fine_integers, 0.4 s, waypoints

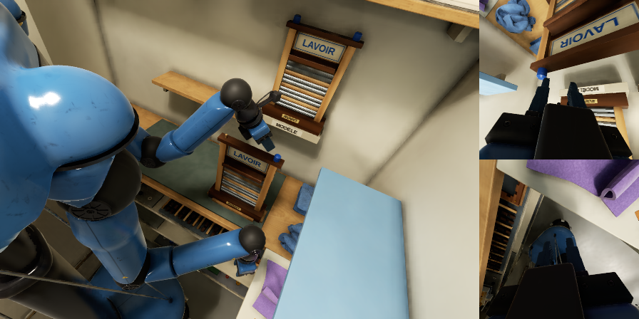R 320 -386 901, 0 0 -100, -58 -82 0, 26. L 533 -233 1257, 56 -23 -80, 42 91 3, 35. Base. Camera 39 -481 1696, 59 40 -70, 67 -73 15
32010,-38584,90112,-29918,9486,54,2629,53287,-23323,125729,5514,24405,-1419,3479,0,0,0

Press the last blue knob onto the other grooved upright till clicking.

32031,-38521,90157,-29927,9489,49,2629,52770,-8101,124134,997,23344,259,3479,8,9,1
